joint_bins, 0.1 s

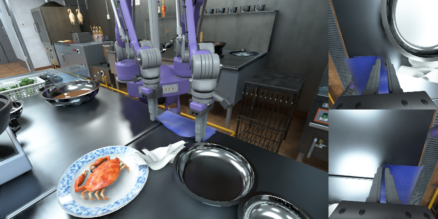R joints -20 25 139 -2 85 -25, 397 -26 821, 0 -1 -100, -71 71 0, 8. L joints -4 40 124 0 84 -131, 555 132 821, 0 0 -100, 71 -71 1, 14. Torso joints 315. Camera 1032 0 1181, -89 3 -46, 5 100 -5

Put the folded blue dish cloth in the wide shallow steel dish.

128 128 127 128 128 128 125 128 127 127 128 128 128 127 128
